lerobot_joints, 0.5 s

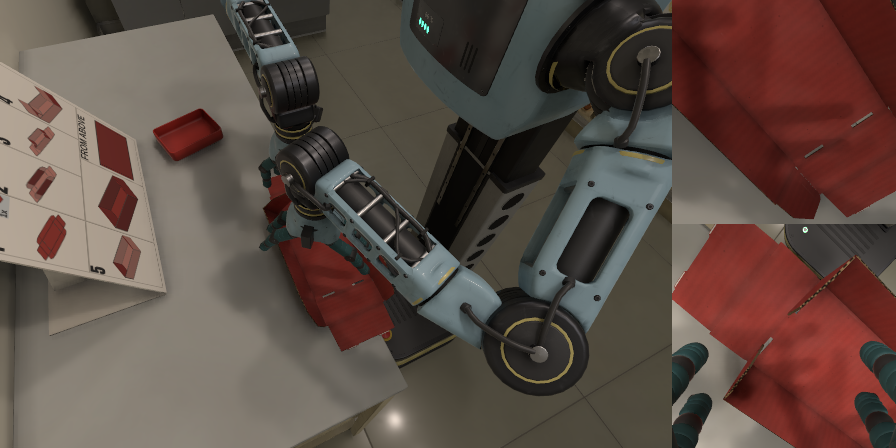R joints 72 30 -94 118 70 -86 -41, 342 -47 87, 0 -1 -100, -65 76 -1, 93, tips 19 -55 131, 19 55 131, -19 56 131, -19 -57 131. L joints 42 34 -64 118 54 -103 31, 366 94 79, -1 0 -100, -77 64 0, 112, tips 18 88 118, 19 -87 118, -19 -86 119, -19 87 118. Torso joints 792. Base. Camera 483 385 633, -26 -49 -83, -90 43 3
{"right_j1.pos": 71.7, "right_j2.pos": 29.9, "right_j3.pos": -94.1, "right_j4.pos": 117.7, "right_j5.pos": 69.6, "right_j6.pos": -86.3, "right_j7.pos": -41.4, "right_grip.pos": 84, "right_thumb_x.pos": 18.6, "right_thumb_y.pos": -54.6, "right_thumb_z.pos": 131.4, "right_index_x.pos": 18.6, "right_index_y.pos": 54.9, "right_index_z.pos": 131.3, "right_middle_x.pos": -18.6, "right_middle_y.pos": 55.8, "right_middle_z.pos": 131.1, "right_ring_x.pos": -18.6, "right_ring_y.pos": -57.2, "right_ring_z.pos": 131.0, "left_j1.pos": 42.1, "left_j2.pos": 34.2, "left_j3.pos": -63.6, "left_j4.pos": 117.8, "left_j5.pos": 53.8, "left_j6.pos": -102.6, "left_j7.pos": 30.7, "left_grip.pos": 100, "left_thumb_x.pos": 18.1, "left_thumb_y.pos": 87.5, "left_thumb_z.pos": 118.2, "left_index_x.pos": 18.6, "left_index_y.pos": -87.0, "left_index_z.pos": 118.4, "left_middle_x.pos": -18.6, "left_middle_y.pos": -86.4, "left_middle_z.pos": 118.5, "left_ring_x.pos": -18.6, "left_ring_y.pos": 86.9, "left_ring_z.pos": 118.2, "t1.pos": 792.4, "forward.pos": 0.0, "left.pos": 0.0, "turn_left.pos": 0.0}

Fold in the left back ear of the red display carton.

{"right_j1.pos": 65.5, "right_j2.pos": 20.7, "right_j3.pos": -91.0, "right_j4.pos": 109.6, "right_j5.pos": 65.3, "right_j6.pos": -88.9, "right_j7.pos": -2.1, "right_grip.pos": 58, "right_thumb_x.pos": 18.6, "right_thumb_y.pos": -42.1, "right_thumb_z.pos": 131.4, "right_index_x.pos": 18.6, "right_index_y.pos": 42.8, "right_index_z.pos": 131.3, "right_middle_x.pos": -18.6, "right_middle_y.pos": 42.3, "right_middle_z.pos": 131.0, "right_ring_x.pos": -18.6, "right_ring_y.pos": -43.3, "right_ring_z.pos": 131.0, "left_j1.pos": 37.4, "left_j2.pos": 35.9, "left_j3.pos": -55.8, "left_j4.pos": 117.3, "left_j5.pos": 52.1, "left_j6.pos": -105.0, "left_j7.pos": 61.5, "left_grip.pos": 100, "left_thumb_x.pos": 18.1, "left_thumb_y.pos": 87.8, "left_thumb_z.pos": 118.0, "left_index_x.pos": 18.6, "left_index_y.pos": -87.4, "left_index_z.pos": 118.2, "left_middle_x.pos": -18.6, "left_middle_y.pos": -87.3, "left_middle_z.pos": 117.8, "left_ring_x.pos": -18.6, "left_ring_y.pos": 88.1, "left_ring_z.pos": 118.2, "t1.pos": 792.7, "forward.pos": -0.1, "left.pos": 0.0, "turn_left.pos": 0.0}
